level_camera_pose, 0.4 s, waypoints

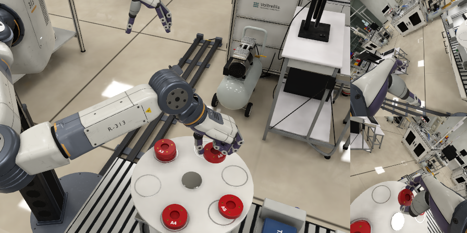R 93 569 486, 0 100 0, 100 0 9, 49, tips 15 14 124, 24 77 125, 7 78 125, -10 43 56, -22 42 51. L -82 458 860, 0 100 0, -100 0 -9, 96, tips 15 12 123, 21 -106 124, 4 -106 125, -13 -107 122, -28 -104 102. Base. Camera 1746, 0 69 72, 100 0 0
R523642371500600500600500509049t500500500i500500500m500500500r500500500l500500500 L479614465500600500400500491096t500500500i500500500m500500500r500500500l500500500 B500500500

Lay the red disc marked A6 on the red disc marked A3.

R502640380500600500600500509034t501516498i500493499m500491498
